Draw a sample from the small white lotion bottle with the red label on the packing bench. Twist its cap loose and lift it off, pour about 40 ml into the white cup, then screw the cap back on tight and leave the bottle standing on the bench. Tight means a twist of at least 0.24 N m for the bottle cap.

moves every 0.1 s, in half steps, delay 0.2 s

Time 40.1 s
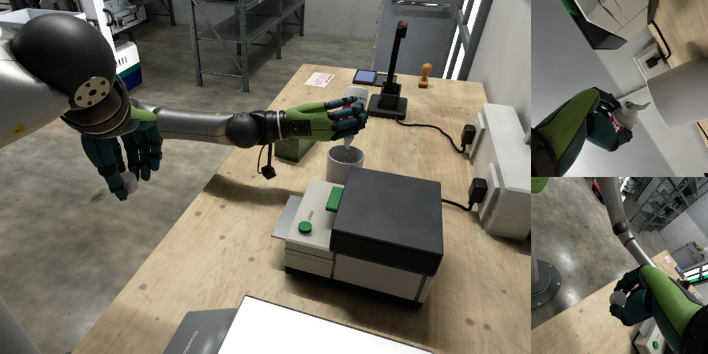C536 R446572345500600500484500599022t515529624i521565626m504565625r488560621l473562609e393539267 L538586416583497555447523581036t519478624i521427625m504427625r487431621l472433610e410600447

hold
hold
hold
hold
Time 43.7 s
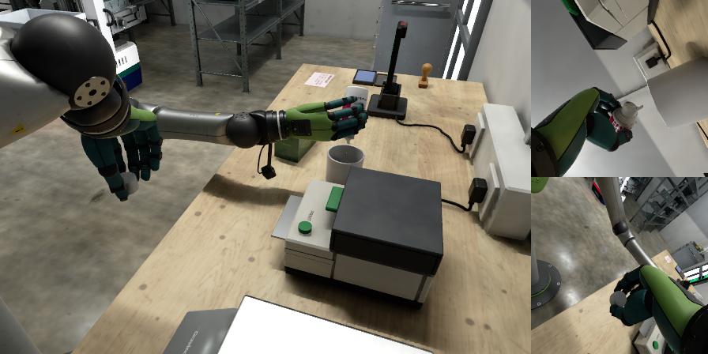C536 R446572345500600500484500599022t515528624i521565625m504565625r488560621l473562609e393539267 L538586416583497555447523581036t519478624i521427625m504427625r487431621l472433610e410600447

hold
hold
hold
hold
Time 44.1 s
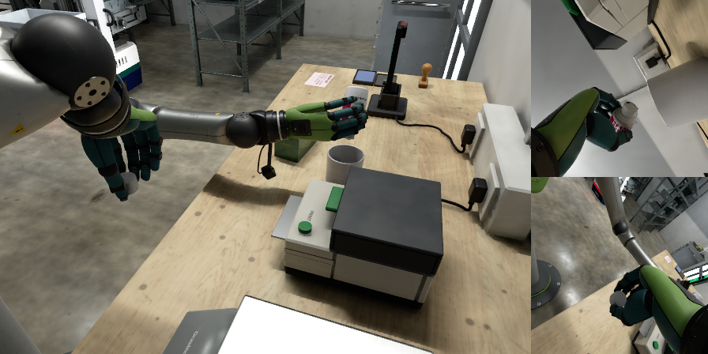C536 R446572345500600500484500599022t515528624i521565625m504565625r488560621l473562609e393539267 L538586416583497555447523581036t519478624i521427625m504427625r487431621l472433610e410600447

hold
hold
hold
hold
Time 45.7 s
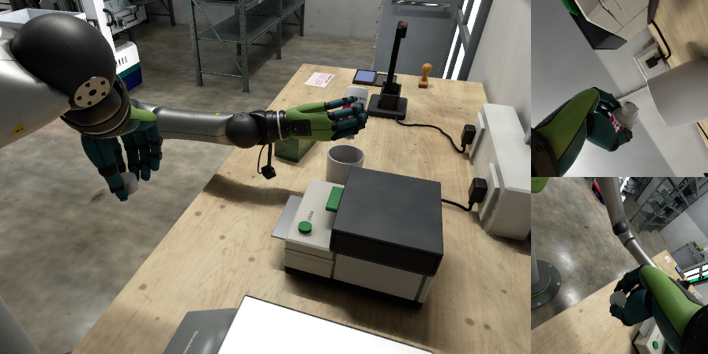C536 R446572345500600500484500599022t515528624i521565625m504565625r488560621l473562609e393539267 L538586416583497555447523581036t519478624i521427625m504427625r487431621l472433610e410600447

hold
hold
hold
hold
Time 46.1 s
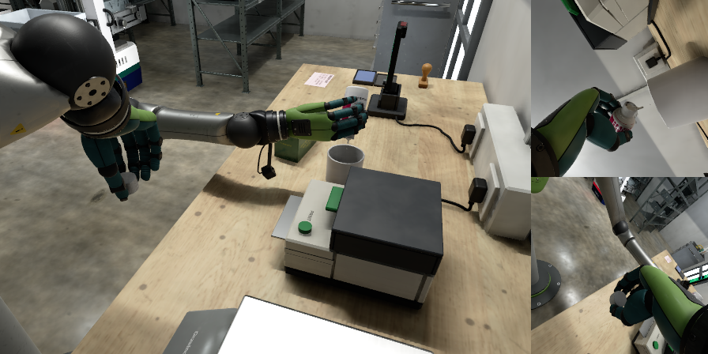C536 R446572345500600500484500599022t515528624i521565625m504565625r488560621l473562609e393539267 L538586416583497555447523581036t519478624i521427625m504427625r487431621l472433610e410600447

hold
hold
hold
hold
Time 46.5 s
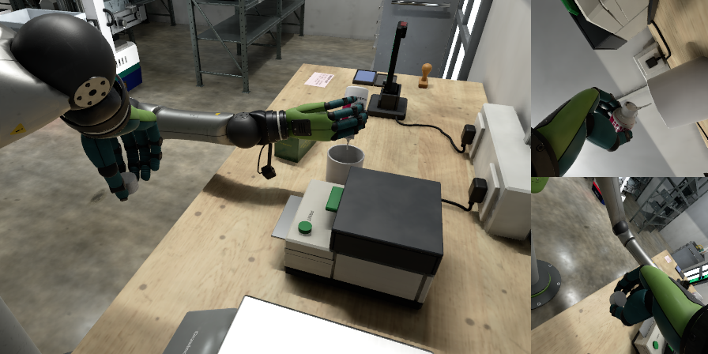C536 R446572345500600500484500599022t515528624i521565625m504565625r488560621l473562609e393539267 L538586416583497555447523581036t519478624i521427625m504427625r487431621l472433610e410600447

hold
hold
hold
hold
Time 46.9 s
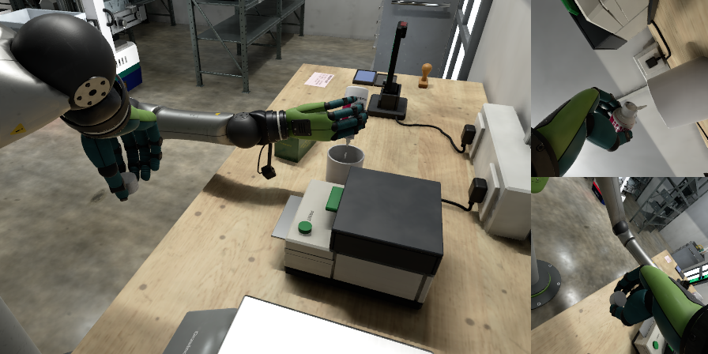C536 R446572345500600500484500599022t515528624i521565625m504565625r488560621l473562609e393539267 L538586416583497555447523581036t519478624i521427625m504427625r487431621l472433610e410600447

hold
hold
L501502506484500507500
L505504512466500513500
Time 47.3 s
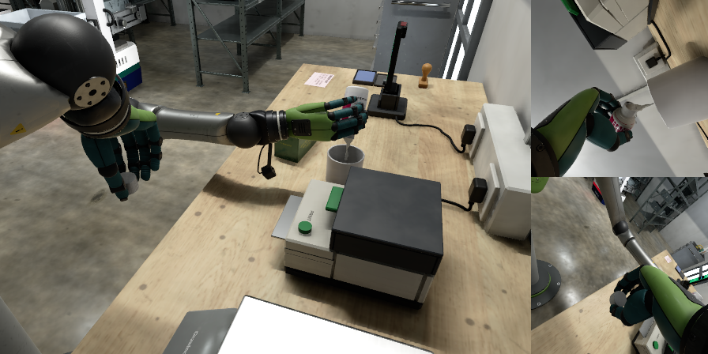C536 R446572345500600500484500599022t515528624i521565625m504565625r488560621l473562609e393539267 L538586416583497555447523581036t519478624i521427625m504427625r487431621l472433610e410600447

L507506519446500520500
L508510522429500526500
L509512523420500530500e512472526
L509514523419500531500
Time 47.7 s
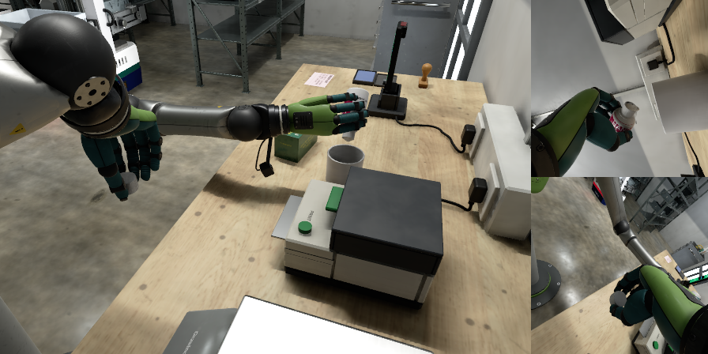C536 R446572345500600500484500599022t515528624i521565625m504565625r488560621l473562609e393539267 L539589419582523552443541571036t519478624i521427625m504427625r487431621l472433610e411597450

L506516521419500531500
L506512518420500530500
L505506512422500531500
L504496511423500530500
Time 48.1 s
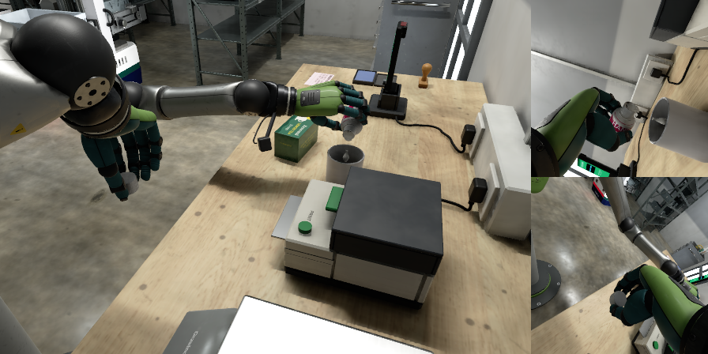C536 R446572345500600500484500599022t515528624i521565625m504565625r488560621l473562609e393539267 L541593423571566523431561538036t519478624i521427625m504427625r487431621l472433610e413591455

L501488506429500526500
L500480503438500524500
L500480500453500518500
L500484500467500511500
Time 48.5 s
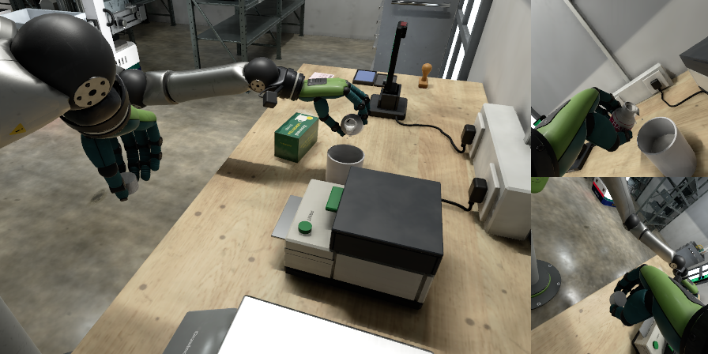C536 R446572345500600500484500599022t515528624i521565625m504565625r488560621l473562609e393539267 L541593423555581481418557504036t519478624i521427625m504427625r487431621l472433610e415585459

L501492498482500506500
hold
hold
Rt505529489i499479492m501493497
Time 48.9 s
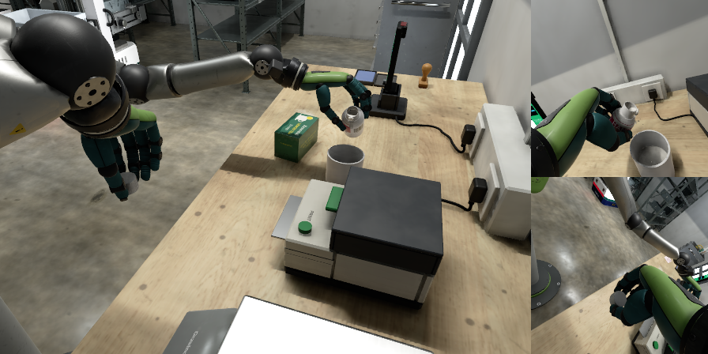C536 R446572345500600500484500599022t515528624i521565625m504565625r488560621l473562609e393539267 L541590423549579464414550493036t519478624i521427625m504427625r487431621l472433610e416584459

hold
hold
hold
hold
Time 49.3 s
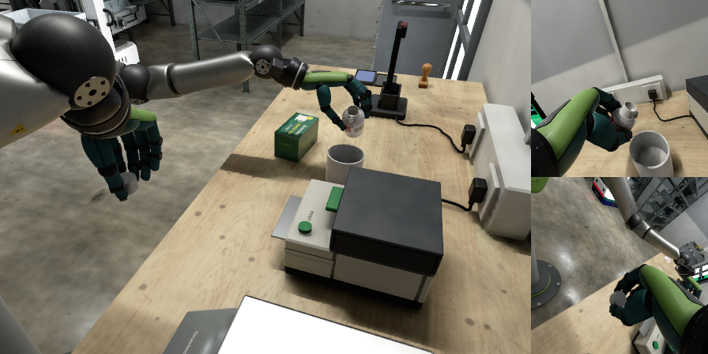C536 R446572345500600500484500599022t516528624i521565625m504565625r488560621l473562609e393539267 L541590423549579464414550493036t519478624i521427625m504427625r487431621l472433610e416584459

hold
hold
hold
hold
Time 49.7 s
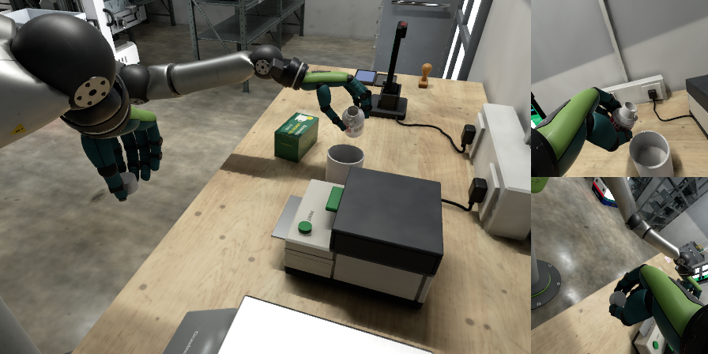C536 R446572345500600500484500599022t516528624i520565625m504565625r488560621l473562609e393539267 L541590423549579464414550493036t519478624i521427625m504427625r487431621l472433610e416584459

hold
hold
hold
hold
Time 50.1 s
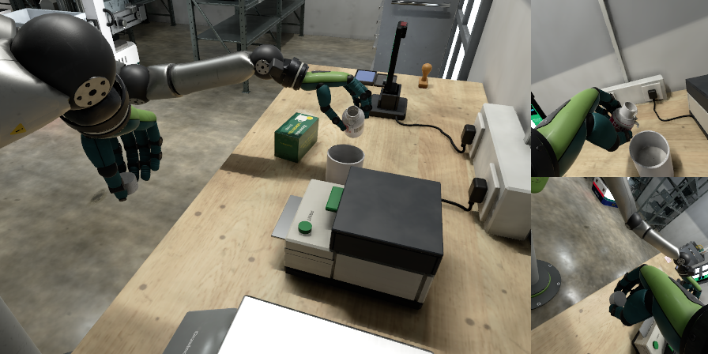C536 R446572345500600500484500599022t516528624i520565625m504565625r488560621l473562609e393539267 L541590423549579464414550493036t519478624i521427625m504427625r487431621l472433610e416584459

hold
hold
hold
Rt502529489
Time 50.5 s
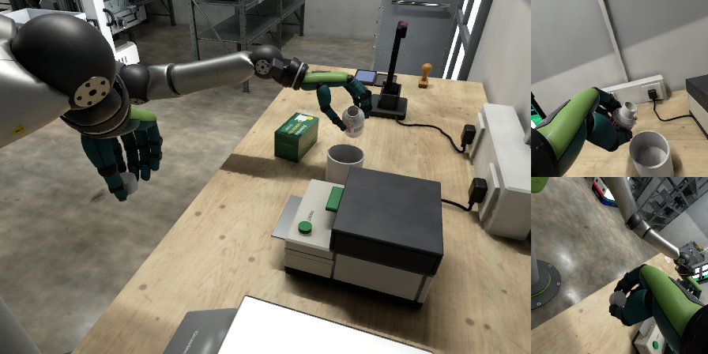C536 R446572345500600500484500599022t516528624i520565625m504565625r488560621l473562609e393539267 L541590423549579464414550493036t519478624i521427625m504427625r487431621l472433610e416584459

hold
hold
hold
hold
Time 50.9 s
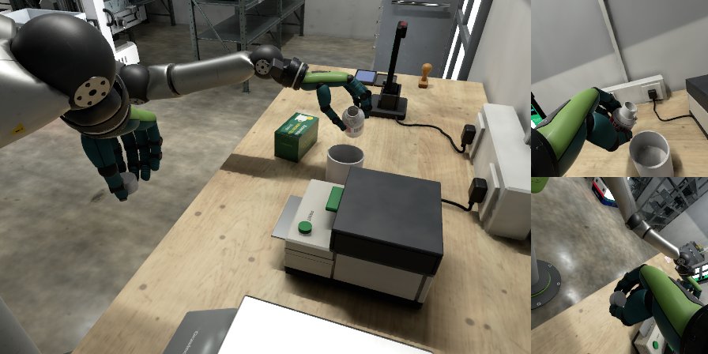C536 R446572345500600500484500599022t515528624i520565625m504565625r488560621l473562609e393539267 L541590423549579464414550493036t519478624i521427625m504427625r487431621l472433610e416584459

hold
hold
L499498502495500503500
L500494503488500505500
